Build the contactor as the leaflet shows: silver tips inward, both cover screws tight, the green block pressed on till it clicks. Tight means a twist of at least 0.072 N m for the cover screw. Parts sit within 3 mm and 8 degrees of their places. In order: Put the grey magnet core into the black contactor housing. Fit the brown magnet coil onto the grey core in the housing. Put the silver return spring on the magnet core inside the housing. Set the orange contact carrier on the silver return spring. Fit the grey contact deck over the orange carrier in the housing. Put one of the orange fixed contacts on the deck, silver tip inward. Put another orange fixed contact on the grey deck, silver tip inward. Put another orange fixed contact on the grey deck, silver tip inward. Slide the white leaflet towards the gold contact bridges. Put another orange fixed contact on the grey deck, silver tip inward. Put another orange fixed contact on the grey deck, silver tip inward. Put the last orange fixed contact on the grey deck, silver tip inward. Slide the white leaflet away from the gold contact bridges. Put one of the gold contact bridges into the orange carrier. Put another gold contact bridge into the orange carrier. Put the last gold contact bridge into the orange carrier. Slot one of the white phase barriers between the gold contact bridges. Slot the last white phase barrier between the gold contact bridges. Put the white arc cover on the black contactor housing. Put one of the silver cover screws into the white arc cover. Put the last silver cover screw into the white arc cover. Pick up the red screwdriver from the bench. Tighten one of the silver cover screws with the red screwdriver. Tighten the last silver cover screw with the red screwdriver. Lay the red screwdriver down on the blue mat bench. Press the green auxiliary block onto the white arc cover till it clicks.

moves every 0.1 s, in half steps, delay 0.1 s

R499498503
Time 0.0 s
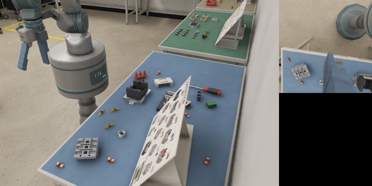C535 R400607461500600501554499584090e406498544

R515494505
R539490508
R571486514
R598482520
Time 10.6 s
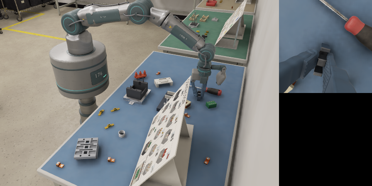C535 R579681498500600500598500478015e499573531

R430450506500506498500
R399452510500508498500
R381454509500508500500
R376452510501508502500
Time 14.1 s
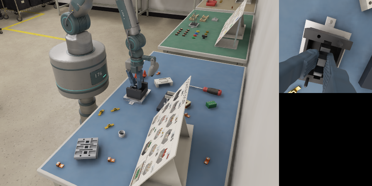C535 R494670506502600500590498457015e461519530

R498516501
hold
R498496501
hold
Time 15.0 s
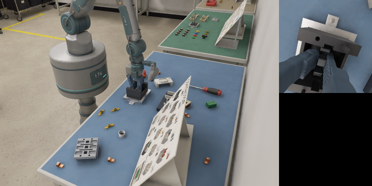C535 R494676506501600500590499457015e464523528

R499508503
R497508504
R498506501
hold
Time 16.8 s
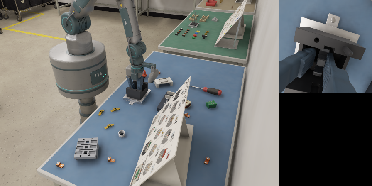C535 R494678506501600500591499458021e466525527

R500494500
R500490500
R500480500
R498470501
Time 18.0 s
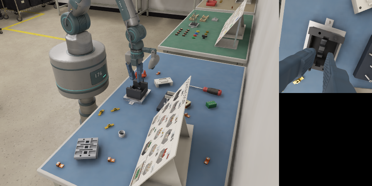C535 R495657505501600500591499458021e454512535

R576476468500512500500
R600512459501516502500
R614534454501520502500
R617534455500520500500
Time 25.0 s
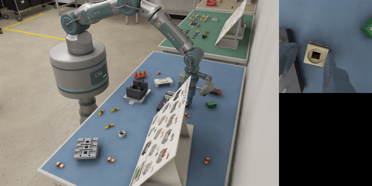C535 R559677479500600500568500427054e490561521

R496522504500500500460
R495522506501500501460
R496522504501500501490
R495522506501500501486
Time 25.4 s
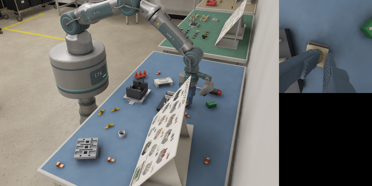C535 R559677479501600499568499427014e490561521

hold
hold
hold
hold
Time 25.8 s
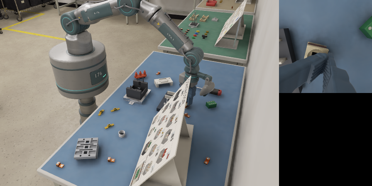C535 R559677479501600499568498427000e490561521

R499498501500500500500
hold
hold
hold
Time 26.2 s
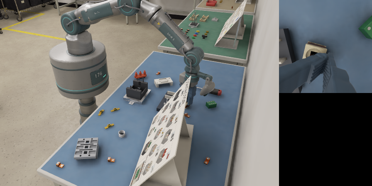C535 R560677479501600499568498427000e490561521

hold
hold
hold
R499498501500500500540
R499498501500500500540
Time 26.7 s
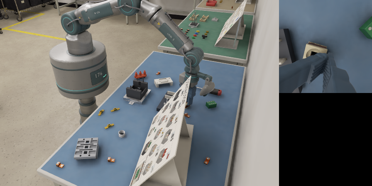C535 R559677479501600499568498427000e490560521

R499496501500500500540
R497496500500500500540
R497496500500500500538
R497498500
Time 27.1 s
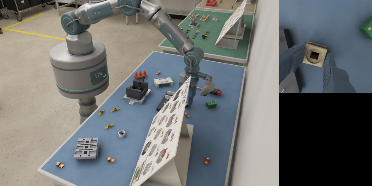C535 R559677479501600499568499427046e490560521

hold
R495500506
R489502509501500501500
R489502509
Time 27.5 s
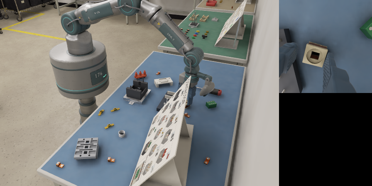C535 R559677479501600499568499427055e490560521

hold
hold
R501486499500502500500
R504478496
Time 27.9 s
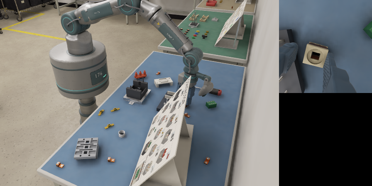C535 R558678480500600500568500427055e490560521

R503478497501502499500
hold
hold
hold
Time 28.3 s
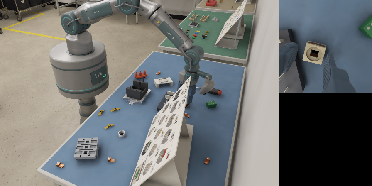C535 R559675479501600500567500426055e489559521

R494500503499500501500
R493504505499498501500
R495512506
R497518503
R497520500
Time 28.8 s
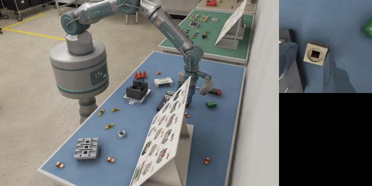C535 R558676480500600500568500426055e489559521

R497516500
R497508500
R499502501
hold
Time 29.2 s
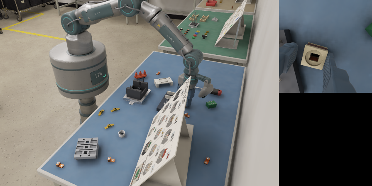C535 R558680480500600500568500426055e490562521

R497500503500500500460
R497500503500500500460
R497500503499500499460
hold
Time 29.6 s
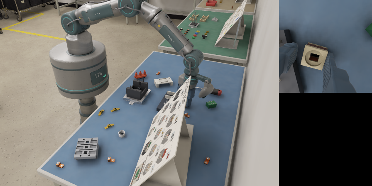C535 R558680480499600500568501426054e490562521

R499496499499500499460
hold
hold
hold
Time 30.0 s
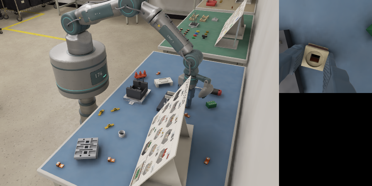C535 R558680480499600500568500426041e490562521

hold
hold
hold
R497494500
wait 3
R497472503
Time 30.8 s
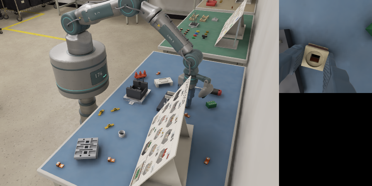C535 R558680480500600500568500426041e490561521

R489444506
R458424516500494500500
R421426530500486500500
R395434541501480501500
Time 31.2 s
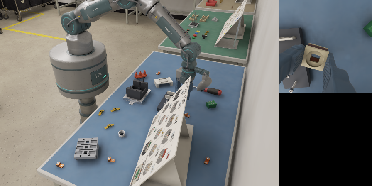C535 R553670482500600499570499428041e487553522

R384446548501478501500
R379454549503478503500
R378456549503478503500
R378454548502478503500
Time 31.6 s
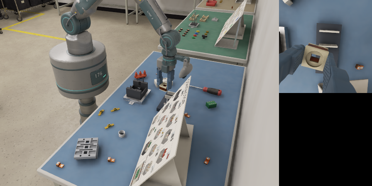C535 R530659491501600500580499440041e473531528

R377456548502476503500
R376460549501476502500
R384476547501478502500
R418530534502484504500
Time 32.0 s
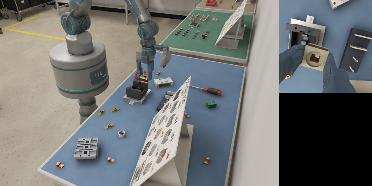C535 R505651501501600500588499453041e457515535

R459582516
R488596503
R498568501
R495530504
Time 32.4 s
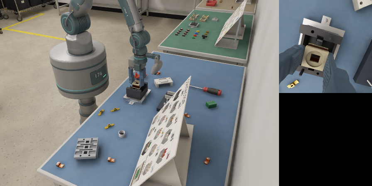C535 R498666504499600501591502458041e459517532

R495508504
hold
hold
hold
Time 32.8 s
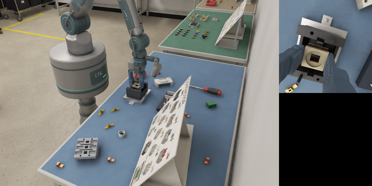C535 R497668504499600501591501458041e462520530

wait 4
R498500501
R496504502499500498500
R496506502
R497508503
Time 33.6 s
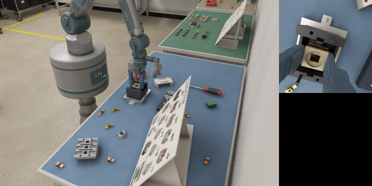C535 R497669504500600501591501458041e462520530

R499508503
R498508501
R498508501
R498508501
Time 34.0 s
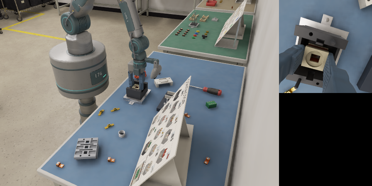C535 R497671504500600501591500458041e463521529

R499508503
R498508501
R498508501
R498508501
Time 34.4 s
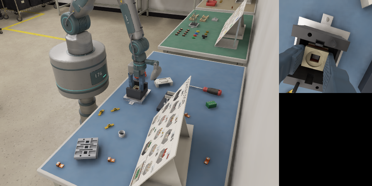C535 R497673504500600501591500458041e464523528

R498508501
hold
hold
R500500500500500500515
R500498500500500500504
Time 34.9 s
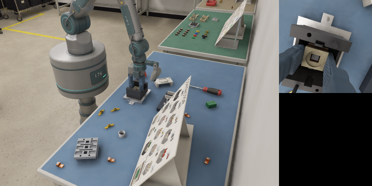C535 R497674504500600500591500458041e465523528

hold
hold
R504508498
hold
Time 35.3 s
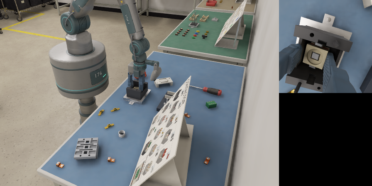C535 R496673504498600502591503458047e465523528

hold
hold
hold
R505498497
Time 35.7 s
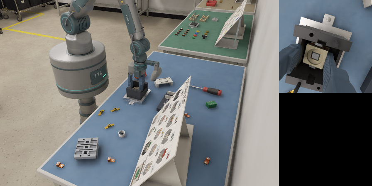C535 R496673504497600502591503458047e465523528

R505490497
R504490500
hold
hold
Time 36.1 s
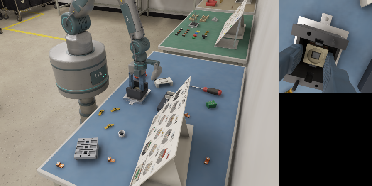C535 R498672504499600501591501458045e464522528

hold
R496486502
R496474502
R498460501
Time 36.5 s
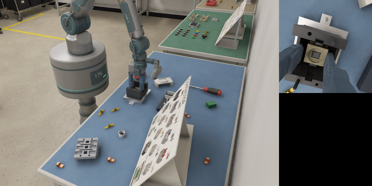C535 R498671504500600501591500458045e463522529

R498450501
R498444501
R500442500
R514442491
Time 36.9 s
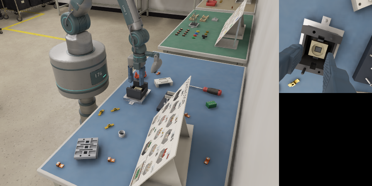C535 R497661504500600500591500458045e458516533

R526450484
R527478483
R522506485
R512514492
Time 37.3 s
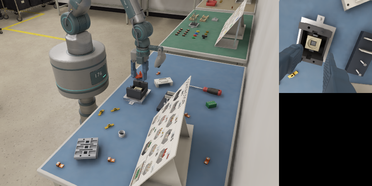C535 R502654501500600501591500458045e455513535

hold
hold
hold
hold
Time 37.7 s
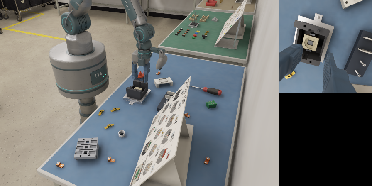C535 R503655500500600501591500458045e457515534

B500497500
B501489500
B503477500
B505464500
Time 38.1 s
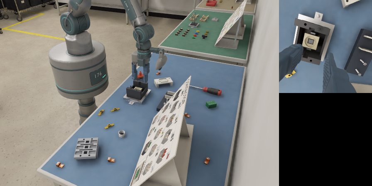C535 R503655499500600500591500458045e456515532

B506452500
B507443500
B508437500
B509433500
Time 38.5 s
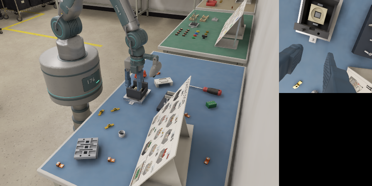C535 R493655480500600500591500458045e448515516

B509431500
B508432500
B507436500
B507443500
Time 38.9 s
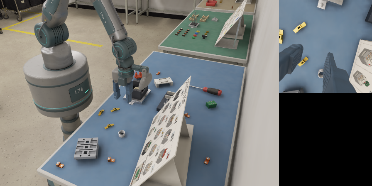C535 R483656457500600501591500458045e437515491

B506453500
B505464500
B503476500
B502488500
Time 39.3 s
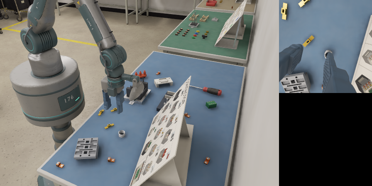C535 R473655438500600501591500458045e428515473

hold
hold
hold
hold
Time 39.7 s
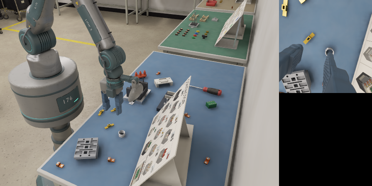C535 R473655437500600501591500458045e427515470

hold
hold
hold
R502508499500486500497
R505518497500470500500
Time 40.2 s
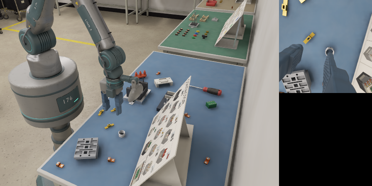C535 R473655437500600501591500458045e427515470

R511532495500452500500
R513540493498440501500
R515548492498432500500
R515548492500430498500
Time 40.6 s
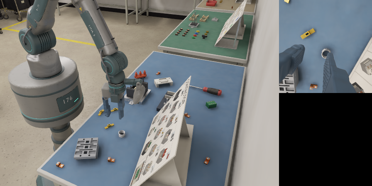C535 R475660436500600501598501481042e431519467

R514548494500432498500
R513544493498436498500
R509540496498452500500
R505532498500472500500
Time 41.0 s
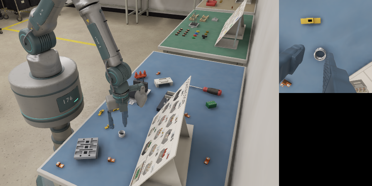C535 R478672434500600500594500534042e437526463

R503518499
R500506500
R499498502498500499500
hold
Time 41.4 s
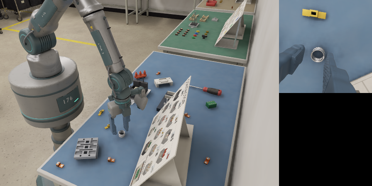C535 R479677433500600501589500546042e440530461

hold
hold
R498500499
R499506497
R499518497
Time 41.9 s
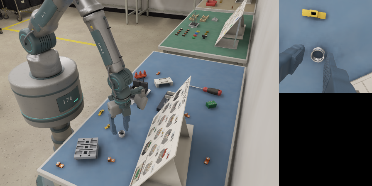C535 R479677433500600500589500546042e440530461

R500528500
R498526504
R499516502
R497508501
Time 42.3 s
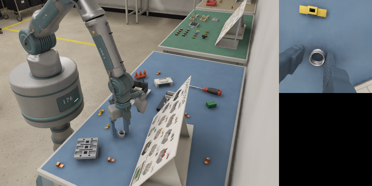C535 R479682433500600500589500546042e443533460

R497508501
hold
hold
R497496501
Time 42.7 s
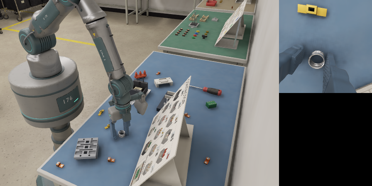C535 R479683433500600500589500546042e443534459

R497490501500500500460
R498490499500500500460
R497494501500500500460
R497498501
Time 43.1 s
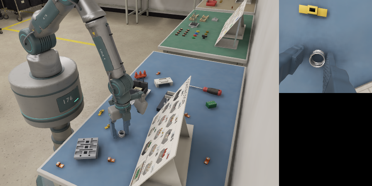C535 R479682433500600500589500546034e443534459

R499498502500500500490
R499498502500500500490
R499498502500500500490
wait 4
R499482511500490500500
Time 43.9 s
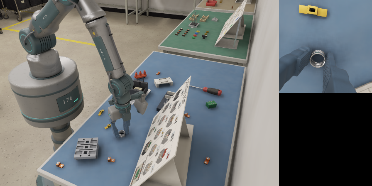C535 R479682433500600500589500546030e443534459

R502466526498480499500
R506458551498460499500
R510462572500442500500
R511466584500430500500
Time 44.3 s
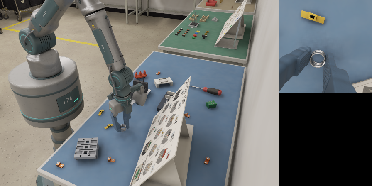C535 R480677438500600499581500558030e441529464

R510466587501428499500
R510464589502428499500
R511462588502428499500
R511464588500426500500
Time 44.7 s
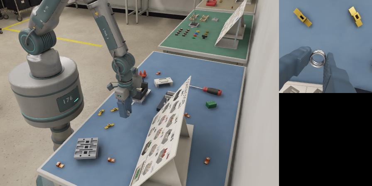C535 R483670457501600500537500593030e440522475

R510464587502426499500
R510464588502428500500
R510464588502428500500
R509464589502428500500
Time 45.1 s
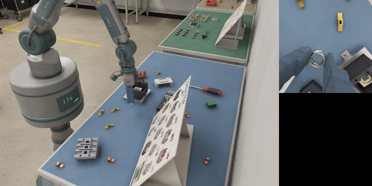C535 R485663475502600501486500599030e438517487

R510464588502428500500
R510464586503428499500
R511464586503428499500
R511466584503428499500
